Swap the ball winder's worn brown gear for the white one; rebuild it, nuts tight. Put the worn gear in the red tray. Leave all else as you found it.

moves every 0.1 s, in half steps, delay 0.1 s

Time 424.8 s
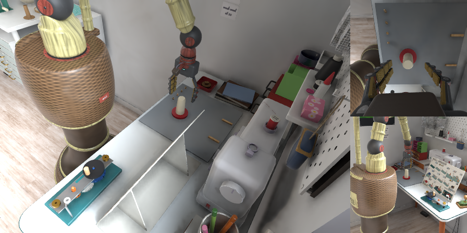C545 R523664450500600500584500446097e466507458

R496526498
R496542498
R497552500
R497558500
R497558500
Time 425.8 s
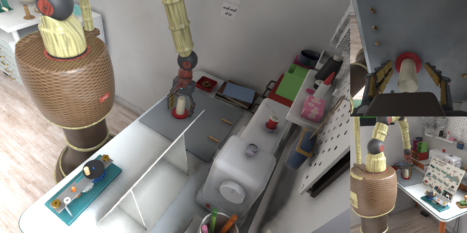C545 R522689450499600500584500446097e479525456

hold
hold
R499496498500500500472
hold
hold
R497496500
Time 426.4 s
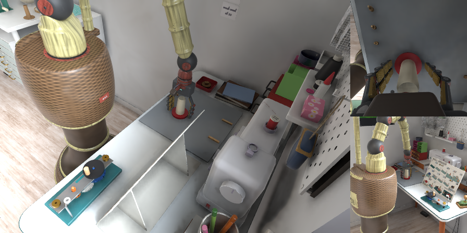C545 R523690450500600500584500446097e479526456

hold
hold
hold
hold
hold
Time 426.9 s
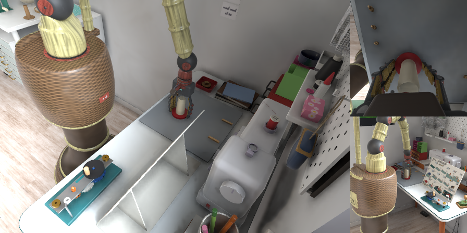C545 R522690450500600500584500446080e479526456

hold
hold
hold
R497480500
R496462498
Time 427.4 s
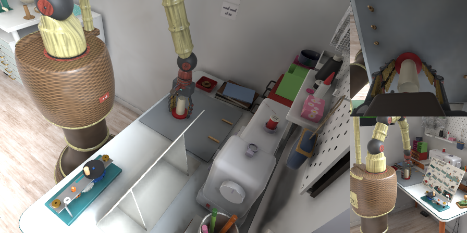C545 R522690450500600500584500446079e478525456

R487442485
R470436468
R454446445
R438466426500500500500
R432480419
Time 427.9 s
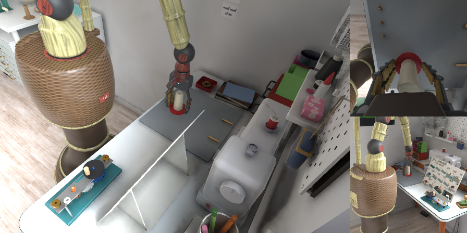C545 R515676441500600500584500446079e468513450

R431482417
R429484418
R429484418
R429482418
R431482417
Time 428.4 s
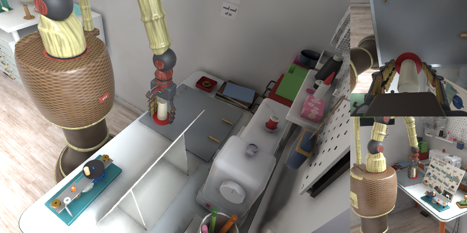C545 R497672419501600500584499446079e456507437

R431484417
R431484417
R429482418
R429482418
R429484418
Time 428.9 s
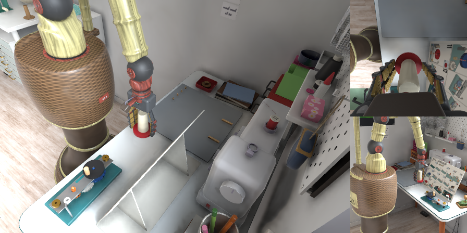C545 R479668397501600501584499446079e443504425

R431484417
R431484417
R431484417
R431482417
R429482418
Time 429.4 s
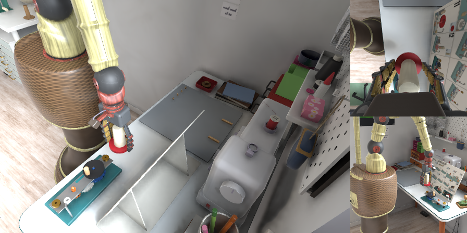C545 R460664375501600501584499446079e430503414

R431482420
R431482420
R434482417
R433486420
R435498422
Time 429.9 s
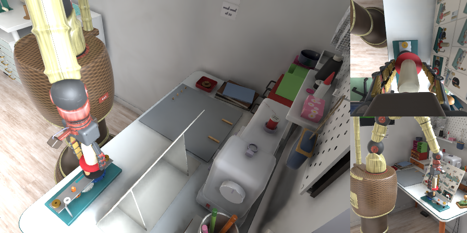C545 R442661353501600501584499446079e419504405

R438516429
R459542454
R482560479497500503500
R497554497
R501534502
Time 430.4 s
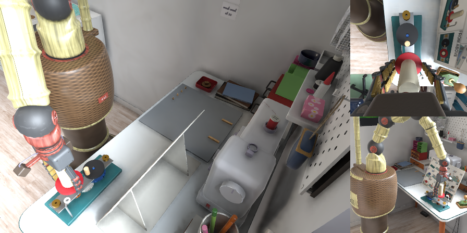C545 R431670340500600501584500446079e416514394

R500514503
hold
hold
hold
hold
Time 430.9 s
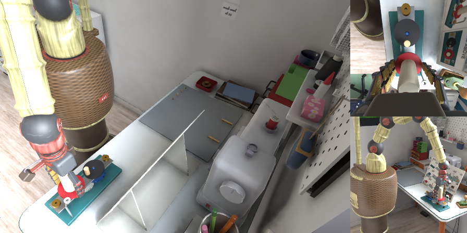C545 R431674340500600500584500446079e416515393

hold
R501496504
R502496506
hold
hold
hold
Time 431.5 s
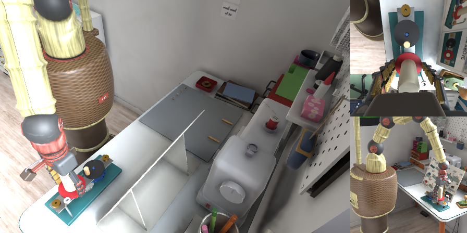C545 R431674340500600500584500446079e416515393

hold
R498500504
R498502504
R498506504
R498508501
R498508501
R500506503
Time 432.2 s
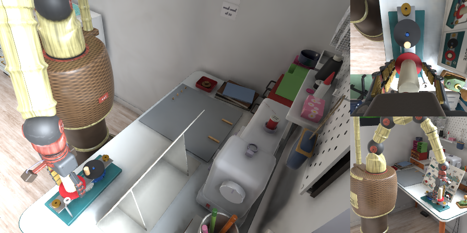C545 R431676340500600500584500446079e417517392

R500506503
R500506503
hold
R500504503
hold
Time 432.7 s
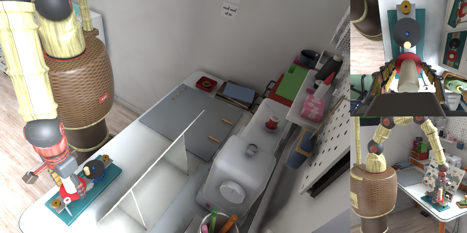C545 R431678340500600500584500446080e417518391

hold
R498496501
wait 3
R500496503
hold
hold
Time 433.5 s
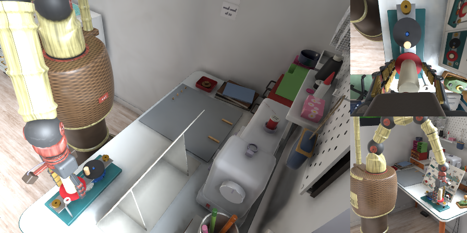C545 R431678340500600500584500446079e417518391

hold
R500496503500500500518
hold
hold
hold
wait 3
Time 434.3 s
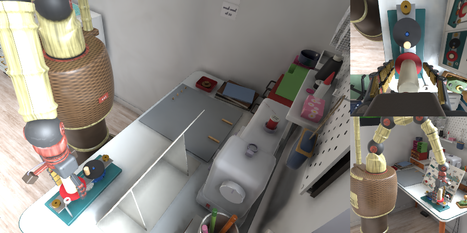C545 R431678340500600500584500446095e417518391

hold
hold
hold
R498486501
R500472503500500500534
R500450503
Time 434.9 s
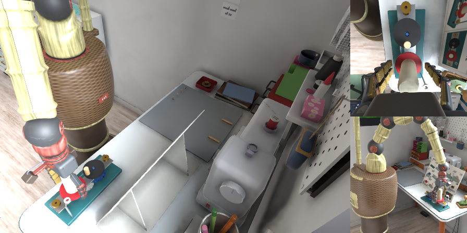C545 R431675340500600500584500446098e417516392

R500430503
R498412501
R498404504
R489404509
R477408516
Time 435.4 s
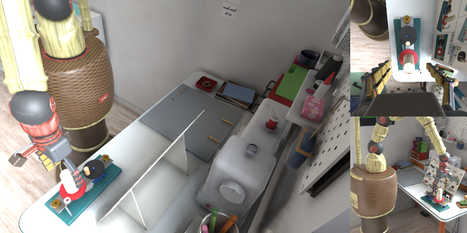C545 R430653341500600499584500446114e413502404

R453430531
R434454542
R432472544
R443480537
R459488529
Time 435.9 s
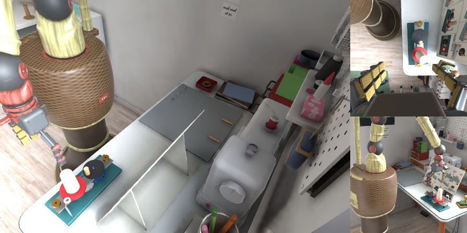C545 R416641350501600499584499446132e404492417

R474492519
R488496510
hold
hold
hold
